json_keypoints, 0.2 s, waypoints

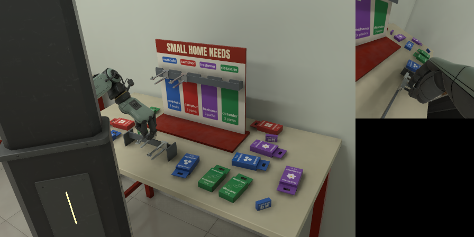R 269 -234 866, 6 -6 -100, -71 -70 0, 3, tips 19 42 148, 31 63 150, 8 65 149, -14 52 67. Base. Camera -857 -204 1522, 87 -12 -47, -18 -98 -9
{"arm": {"points": [262.2, -226.9, 985.2, 277.7, -225.7, 865.7, 261.0, -242.1, 865.6], "thumb": [19.1, 41.8, 148.4], "index": [31.2, 63.3, 150.2], "middle": [7.8, 65.2, 149.3], "ring": [-14.2, 52.0, 67.3]}, "base": [0.0, 0.0, 0.000]}

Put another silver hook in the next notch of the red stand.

{"arm": {"points": [262.3, -228.5, 993.1, 277.3, -229.2, 873.6, 263.0, -243.2, 873.6], "thumb": [20.7, 53.6, 144.8], "index": [29.3, 57.1, 148.2], "middle": [7.5, 61.6, 147.7], "ring": [-14.3, 52.1, 67.4]}, "base": [0.0, 0.0, -0.001]}
